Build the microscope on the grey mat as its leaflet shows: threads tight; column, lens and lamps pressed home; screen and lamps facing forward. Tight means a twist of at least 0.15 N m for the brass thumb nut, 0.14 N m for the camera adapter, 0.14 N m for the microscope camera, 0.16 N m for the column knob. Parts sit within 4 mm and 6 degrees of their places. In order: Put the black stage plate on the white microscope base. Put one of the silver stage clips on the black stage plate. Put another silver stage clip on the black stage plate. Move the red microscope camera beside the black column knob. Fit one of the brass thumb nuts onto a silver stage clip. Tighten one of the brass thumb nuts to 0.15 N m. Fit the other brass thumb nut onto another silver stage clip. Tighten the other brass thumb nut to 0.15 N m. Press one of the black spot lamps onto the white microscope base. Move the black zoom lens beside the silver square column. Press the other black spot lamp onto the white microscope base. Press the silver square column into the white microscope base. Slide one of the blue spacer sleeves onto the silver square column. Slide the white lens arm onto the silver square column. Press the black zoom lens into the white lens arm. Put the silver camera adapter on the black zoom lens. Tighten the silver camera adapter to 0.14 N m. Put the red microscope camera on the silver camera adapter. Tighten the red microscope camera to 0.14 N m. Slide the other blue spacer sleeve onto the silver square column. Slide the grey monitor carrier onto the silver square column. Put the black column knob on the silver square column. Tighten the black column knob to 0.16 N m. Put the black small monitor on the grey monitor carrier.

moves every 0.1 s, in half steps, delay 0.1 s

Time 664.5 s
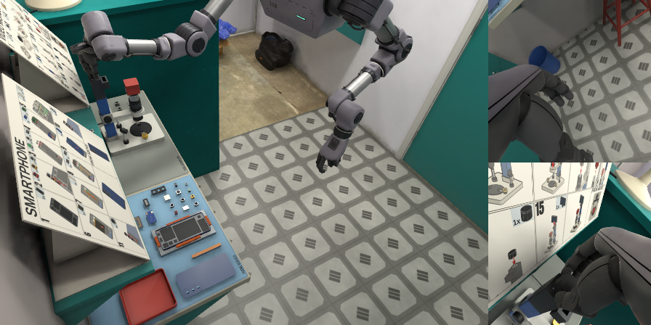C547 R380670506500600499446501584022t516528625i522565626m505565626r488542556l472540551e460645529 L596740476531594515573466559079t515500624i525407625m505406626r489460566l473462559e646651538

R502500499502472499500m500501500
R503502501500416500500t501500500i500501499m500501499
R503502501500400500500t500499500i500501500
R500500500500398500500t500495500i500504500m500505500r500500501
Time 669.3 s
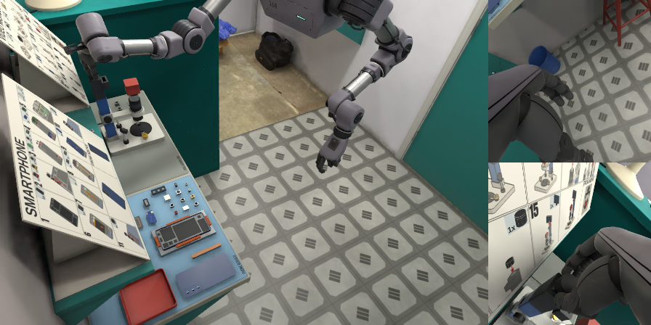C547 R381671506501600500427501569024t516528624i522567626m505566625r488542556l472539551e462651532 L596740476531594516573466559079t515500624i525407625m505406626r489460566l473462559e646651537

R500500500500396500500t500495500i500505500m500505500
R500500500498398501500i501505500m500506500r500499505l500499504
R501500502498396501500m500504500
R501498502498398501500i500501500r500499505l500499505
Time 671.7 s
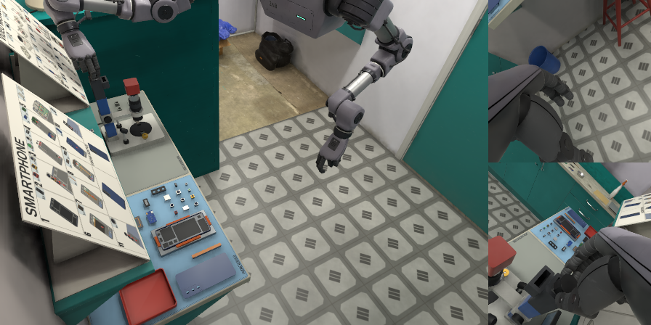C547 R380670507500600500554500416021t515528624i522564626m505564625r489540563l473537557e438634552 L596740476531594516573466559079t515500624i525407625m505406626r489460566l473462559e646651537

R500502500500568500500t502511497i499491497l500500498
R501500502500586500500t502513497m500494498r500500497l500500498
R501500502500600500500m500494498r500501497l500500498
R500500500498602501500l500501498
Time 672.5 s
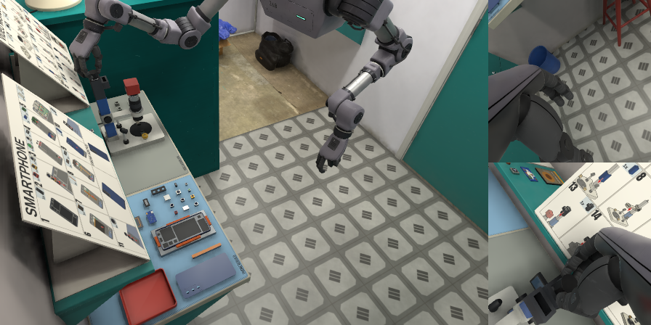C547 R381670506501600499427500431020t514529624i522564626m505564625r488541557l473538552e457662561 L596740476531594515573466559079t515500624i525407625m505406626r489460566l473462559e646651538

R502502499501602502500
R502500499503604501500
R502500499502602499500
R502502499502604499500t502512497i499490497m500493497r500501500l500501499
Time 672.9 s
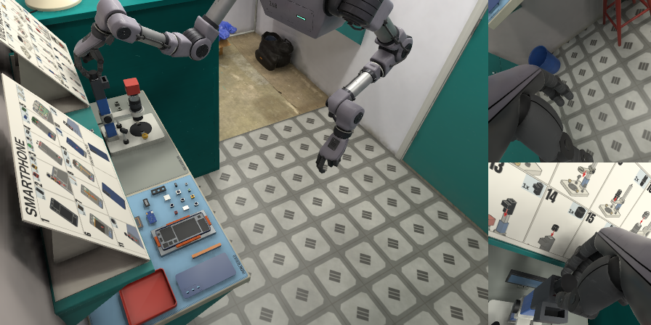C547 R380671506501600498400501502020t515529624i522564626m505564625r488542556l472539552e465662544 L596740476531594515573466559079t515500624i525407625m505406626r489460566l473462559e646651538

R502502499504604500500
R502500499504602500500
R502500499502602499500t501506499i500495499m500497499
R502500499502602499500t500501500i500501500m500500501r500499500l500499501
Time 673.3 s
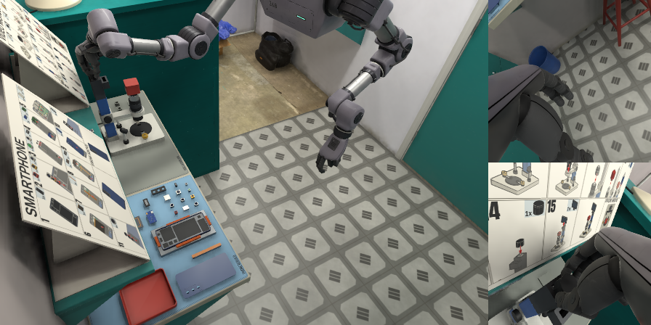C547 R380671506500600499430501571021t515528624i522564626m505564625r488543556l472540551e462650531 L596740476531594515573466559079t515500624i525407625m505406626r489460566l473462559e646651538

R502500499502558499500t500500499m500501500
R502500499502476499500t500500499i500501500m500501500
R503502501500416500500t500499500i500501500m500501499
R503502501500400500500m500501500
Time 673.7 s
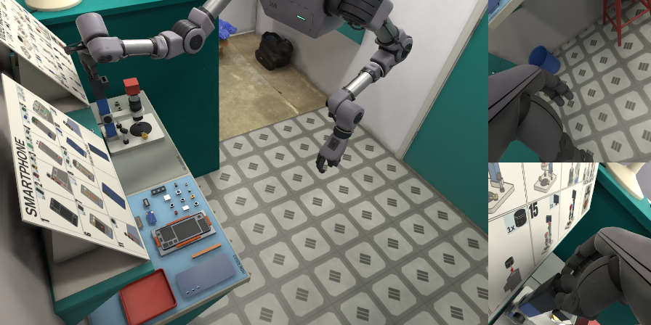C547 R381671506500600499427501569024t515527624i522567626m505565625r488542556l472539552e462651532 L596740476531594516573466559079t515500624i525407625m505406626r489460566l473462559e646651537

R502500499500396500500t500495501i500504500m500505500
R500500500501396502500t500495500i501506499m500506500r500499505l500499503
R501500502499396503500t500496500m500506500l500499505
R501498502498398501500i500502500m500502500r500499505l500498505
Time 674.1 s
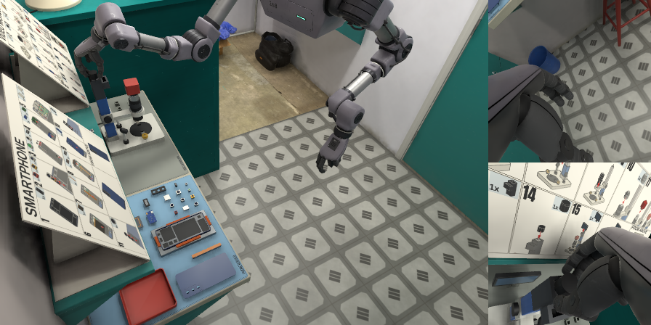C547 R381671506500600500400500498035t515523625i523572625m505572625r488541560l473538554e465662544 L596740476531594516573466559079t515500624i525407625m505406626r489460566l473462559e646651537

R499498503499396498500i500499500r500499505l500499505
R498500501499398498500r500499505
R498498501497396499500
R499498503497398499500
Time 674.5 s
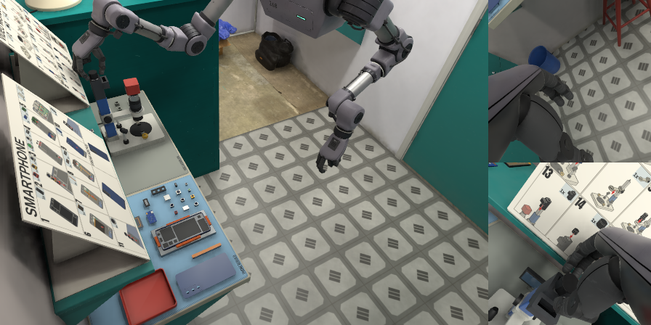C547 R381671506500600501430501428035t515522624i523572625m505572625r489540565l473537559e457662560 L596740476531594516573466559079t515500624i525407625m505406626r489460566l473462559e646651537

R498498504497396499500
R497498502498398497500
R498498501498400497500
R498498501499398498500
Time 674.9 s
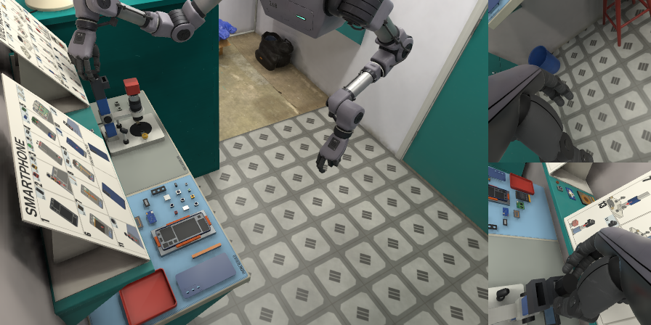C547 R381671507500600500501500400035t515522624i523572625m505572625r489540566l473537559e445651564 L596740476531594516573466559079t515500624i525407625m505406626r489460566l473462559e646651537

R497498502499408498500t500504500i500496500m500496500
R498498501499426498500t500505500i499495500m500495500
R500498500500438500500t500505500i499495500m500495500
R500500500500446500500t500505500i499494500m500495500
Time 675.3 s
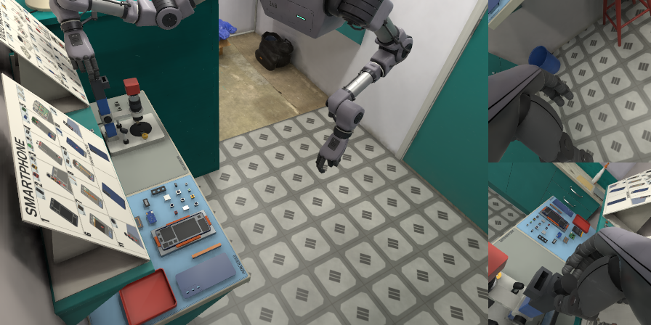C547 R380671507500600500557500418026t515526624i522567626m505567625r489540566l473537559e438633552 L596740476531594516573466559079t515500624i525407625m505406626r489460566l473462559e646651538

R502498499500466500500t500505500i499494500m500495500
R500498500t500499500i499494500m500494500
R501500502503498501500t500502499i500497499m500499499
Rt500508498i500496498m500497498r500500499
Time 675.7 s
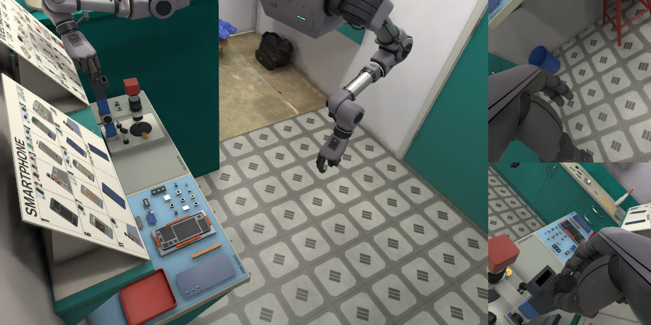C547 R381671507500600500569500427023t515526625i522564626m505564626r489540566l473537559e436624547 L596740476531594516573466559079t515500624i525407625m505406626r489460566l473462559e646651538

Rt501514497i500495498m500496498r500500497l500500498
Rt501515496i499493498m500494498
Rr500500497l500500497
R500500500500514500500r500500497
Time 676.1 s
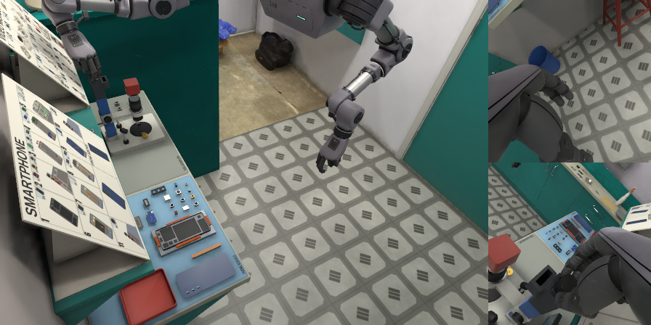C547 R380671507500600500569500427021t515529624i522564626m505565625r489540563l473537557e436624547 L596740476531594516573466559079t515500624i525407625m505406626r489460566l473462559e646651538

R500500500500536500500t501512497i499492498l500500498
R500500500500552500500r500500497l500500498
R500500500498562501500
R500500500498576501500r500501497l500501498
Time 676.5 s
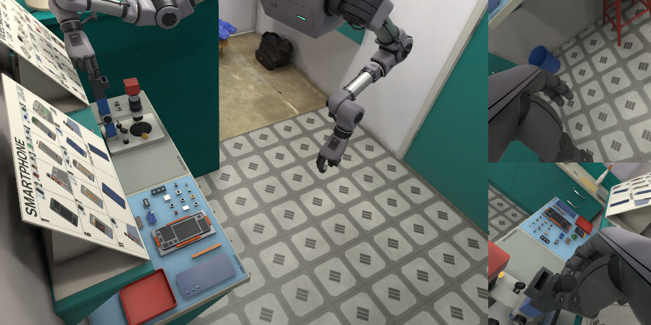C547 R381671507500600500539500408021t515529624i522564626m505564625r489540559l473537555e440640557 L596740476531594516573466559079t515500624i525407625m505406626r489460566l473462559e646651537

R500500500500588500500
R500500500499594498500r500501498l500501498
R500500500498598501500
R500500500500594500500r500501499l500501498
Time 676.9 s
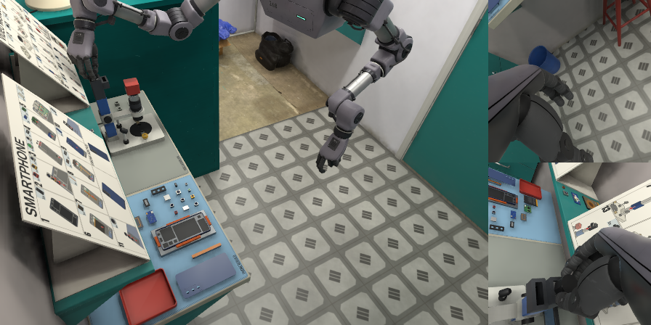C547 R381671507500600500471500404021t514529624i522564626m505565626r488541557l473539552e449656566 L596740476531594516573466559079t515500624i525407625m505406626r489460566l473462559e646651538

R500502500500594500500
R500500500500598500500
R500500500501596502500
R500502500503594501500
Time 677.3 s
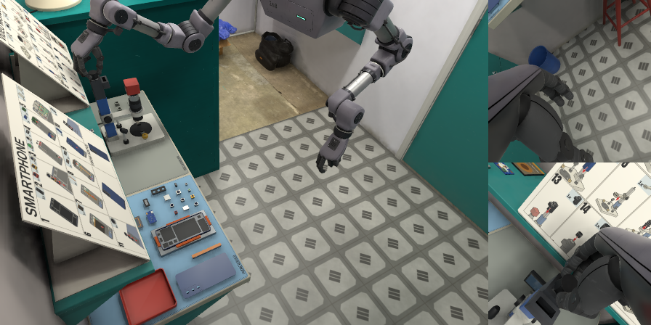C547 R381671506500600498415499447021t515529624i522564626m505565626r488542556l472539551e460664557 L596740476532594515573466559079t515500624i525407625m505406626r489460566l473462559e646651538

R500502500503594498500t502508498i500495498m500495498l500501500
R500502500503596498500t500502500i500499500m500499500l500501500
R502500499503572501500t499500500i500501500m500501500l500499500
R502500499503504501500t500499500m500501500l500499500
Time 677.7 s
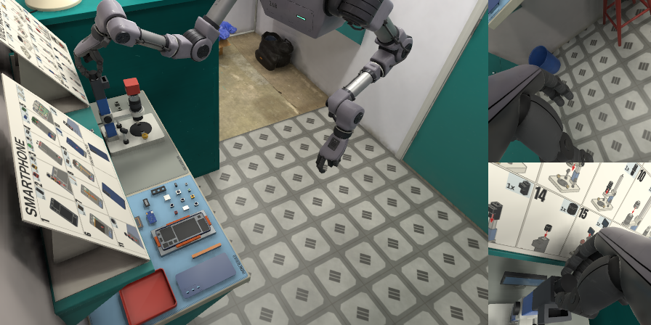C547 R381670506500600498400500510023t514528625i522565626m505566626r488542556l472540551e466662543 L596740476531594515573466559079t515500624i525407625m505406626r489460566l473462559e646651538

R501502502504444500500t502504499i500496499m500496499r500498510l501498508
R502502503503420501500t502509498i499493498m500493498r500498508l500499507
R502500499500426500500t501514496i499491497m500492497r500499503l500500503
R502500499500456500500t499514496i499490497r500500497l500500498
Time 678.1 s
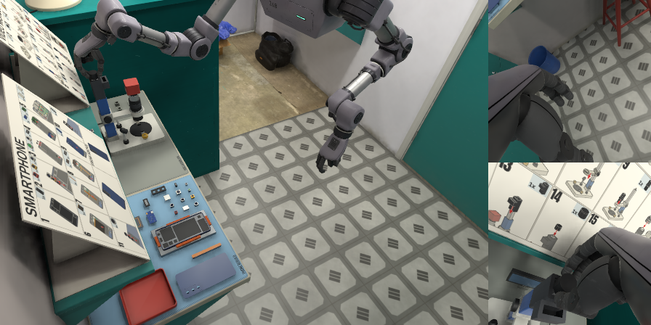C547 R381671507500600500407500464021t516529624i522565626m505565626r489540564l473538557e462664552 L596740476531594516573466559079t515500624i525407625m505406626r489460566l473462559e646651537

Rl500500498
R502500499499496498500r500500497l500500498
Rr500501497l500501498
hold
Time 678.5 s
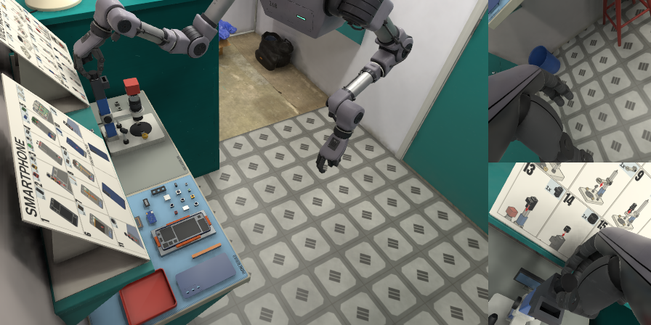C547 R381671507500600499409500457021t514530624i522565626m505565625r488541559l473538554e462664554 L596740476531594516573466559079t515500624i525407625m505406626r489460566l473462559e646651537

hold
R500500500500532500500t502516496i499489497m500491497r500501498l500501498
R500500500500558500500t503525491i499485495m500487494r500501499
R502500499502542499500t504531488i499482494m500485493r500501499
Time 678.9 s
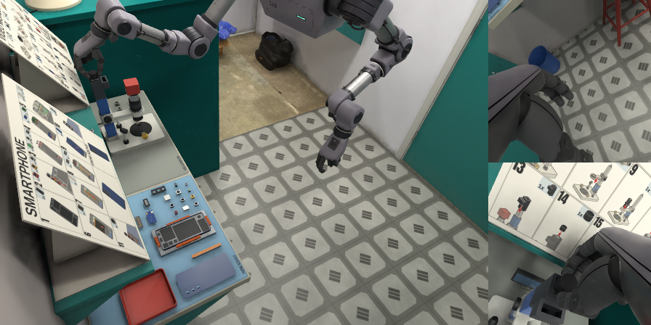C547 R381671506500600499402500478020t513530624i522565625m505565625r488542557l472540552e464664549 L596740476531594515573466559079t515500624i525407625m505406626r489460566l473462559e646651538

R500500500503514501500m500484493
Rr500501499l500501499
R501500502500500500500
R501500502
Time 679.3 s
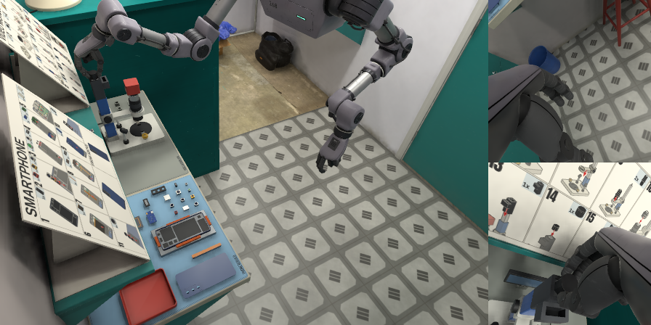C547 R381671506500600500401500484019t513530624i522564625m505564625r488543556l472540551e464663548 L596740476531594515573466559079t515500624i525407625m505406626r489460566l473462559e646651538

hold
R500500500500504500500
R500500500500530500500
R500500500500554500500
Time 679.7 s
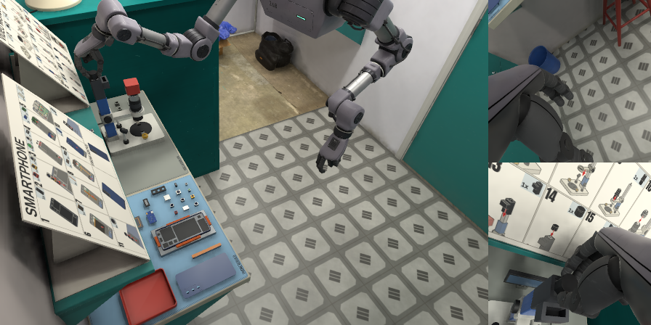C547 R381671506500600499400500493019t513530624i522564625m505564625r488543556l472541551e465663546 L596740476531594516573466559079t515500624i525407625m505406626r489460566l473462559e646651538

R500500500502542499500t506530487
R501500502
hold
Rt508530488
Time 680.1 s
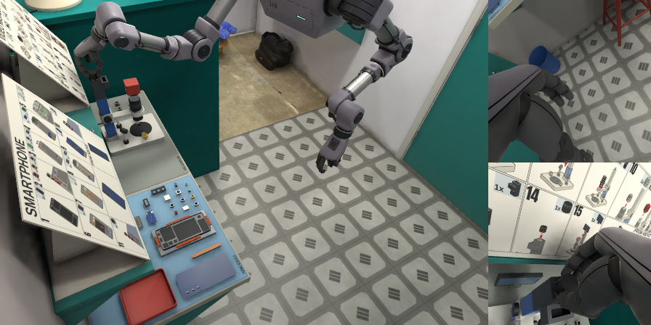C547 R381671506500600500401500512019t512531624i522564625m505564625r488543556l472541551e466661542 L596740476531594515573466559079t515500624i525407625m505406626r489460566l473462559e646651538

R501500502500502500500
R501502502500516500500
R501502502500526500500
R501502502500518500500
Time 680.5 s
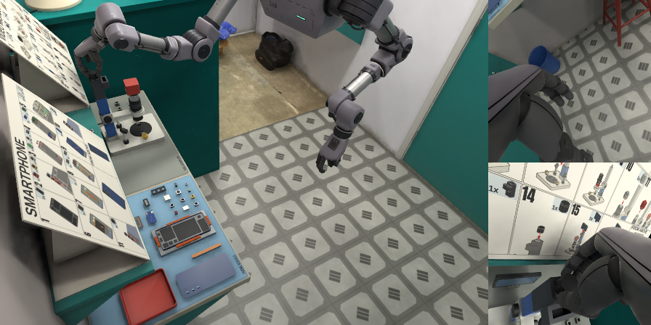C547 R381671506500600499402500522019t512530624i522564625m505564625r488543556l472541551e466660540 L596740476531594515573466559079t515500624i525407625m505406626r489460566l473462559e646651538

hold
Rt509531487
hold
R501502502502504499500
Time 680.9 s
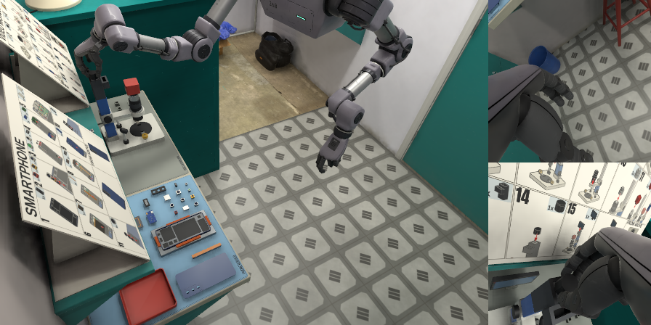C547 R381671506500600499403500524019t513530624i522564625m505564625r488543556l472541551e466660540 L596740476531594515573466559079t515500624i525407625m505406626r489460566l473462559e646651538

R501502502502516499500
R501502502500526500500
R501502502500520500500
hold
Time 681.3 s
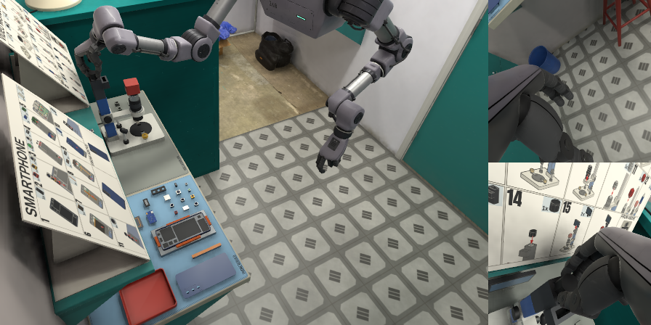C547 R380671506499600500407500536019t512530624i522564625m505564625r488543556l472541551e466658537 L596740476531594515573466559079t515500624i525407625m505406626r489460566l473462559e646651538

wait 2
Rt510531487
Rt508524492i499487496m500488496
R501500502t503508498i500496499m500496499
R502498499500500500500t500499500i500501500m500501500
hold
Rt500499500i500501500
Rm500500499
